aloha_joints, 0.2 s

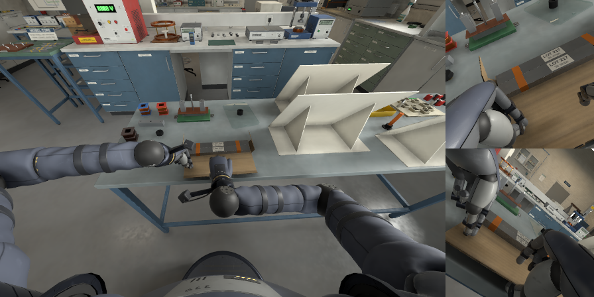R joints 46 17 -84 124 -13 -100 78, 446 27 26, 42 4 -91, 90 8 42, 18, tips 15 23 125, 15 69 125, 7 44 74, -10 40 66, -21 39 60. L joints 79 54 -99 125 -137 61 -84, 475 130 17, -6 -31 -95, -99 -9 10, 0, tips 10 -44 122, 17 -48 125, 7 -43 71, -10 -40 63, -21 -39 56. Torso joints 669. Base. Head 0 49. Camera 127 -1 518, 66 0 -75, 0 -100 0
[1.386, 0.943, -1.721, 2.185, -2.394, 1.064, -1.471, 0.00, 0.010, -0.044, 0.122, 0.017, -0.048, 0.125, 0.007, -0.043, 0.071, -0.010, -0.040, 0.063, -0.021, -0.039, 0.056, 0.810, 0.304, -1.464, 2.166, -0.228, -1.751, 1.364, 0.19, 0.015, 0.023, 0.125, 0.015, 0.069, 0.125, 0.007, 0.044, 0.074, -0.010, 0.040, 0.066, -0.021, 0.039, 0.060, 0.669, 0.000, 0.000, 0.000, 0.000, 0.850]

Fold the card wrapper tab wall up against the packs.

[1.374, 0.942, -1.728, 2.175, -2.405, 1.056, -1.471, 0.00, 0.018, -0.066, 0.113, 0.022, -0.025, 0.112, 0.007, -0.043, 0.068, -0.010, -0.040, 0.061, -0.021, -0.039, 0.055, 0.815, 0.300, -1.450, 2.161, -0.209, -1.750, 1.356, 0.04, 0.015, 0.030, 0.123, 0.015, 0.070, 0.125, 0.006, 0.044, 0.074, -0.010, 0.040, 0.066, -0.021, 0.039, 0.059, 0.669, 0.000, 0.000, 0.000, 0.000, 0.850]
